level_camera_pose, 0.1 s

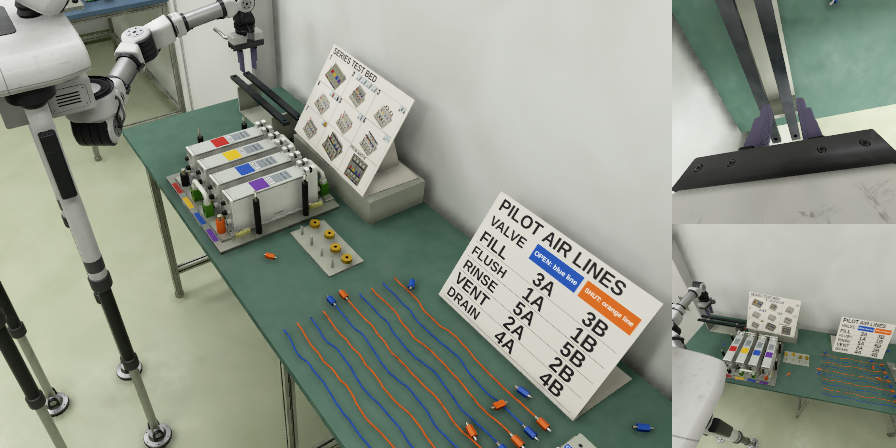R -297 880 1913, 0 100 0, -84 0 -54, 34. Base. Camera 1082, 0 64 77, 100 -1 0
R426720728500600500416500446034 B500500500

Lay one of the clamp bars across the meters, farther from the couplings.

R430729722500600500416500446042
